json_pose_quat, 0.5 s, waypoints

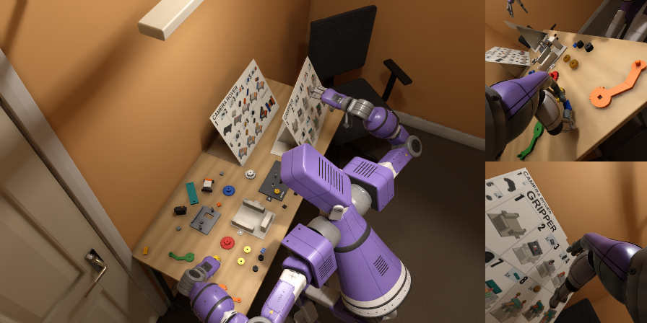R 479 -401 240, 57 -30 -77, 82 29 49, 96, tips 15 -12 123, 21 106 124, 4 106 125, -13 107 122. L 339 426 15, 17 2 -98, -15 99 0, 10, tips 17 -29 106, 18 -64 108, 6 -45 66, -10 -42 59. Base. Camera -132 691 1495, 41 -40 -82, -72 -70 -2
{"right": {"position": [0.479, -0.401, 0.240], "rotation": [0.334, 0.593, 0.729, 0.066], "gripper": 0.096, "thumb": [0.015, -0.012, 0.123], "index": [0.021, 0.106, 0.124], "middle": [0.004, 0.106, 0.125], "ring": [-0.013, 0.107, 0.122]}, "left": {"position": [0.339, 0.426, 0.015], "rotation": [0.087, -0.077, 0.993, 0.004], "gripper": 0.010, "thumb": [0.017, -0.029, 0.106], "index": [0.018, -0.064, 0.108], "middle": [0.006, -0.045, 0.066], "ring": [-0.010, -0.042, 0.059]}, "base": [0.000, 0.000, 0.000]}

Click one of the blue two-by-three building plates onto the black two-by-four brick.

{"left": {"position": [0.372, 0.413, 0.046], "rotation": [0.109, -0.132, 0.985, 0.024], "gripper": 0.007, "thumb": [0.017, -0.030, 0.105], "index": [0.018, -0.061, 0.106]}}
